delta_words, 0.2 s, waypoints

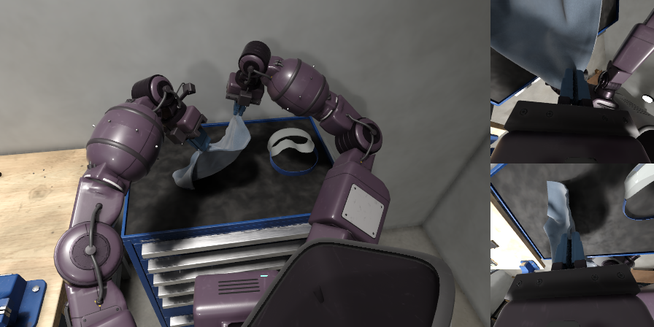R -4 574 776, -22 97 14, 98 22 2, 4. L -91 555 605, 55 84 4, 77 -49 -40, 4. Camera 805, 2 72 69, 100 -3 0

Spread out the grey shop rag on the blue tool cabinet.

R right 5 up 34 away 20 tipaway 2 ccw 2 tipleft 2 close 4 L right 35 up 29 near 1 tipnear 3 ccw 10 tipright 5 close 4
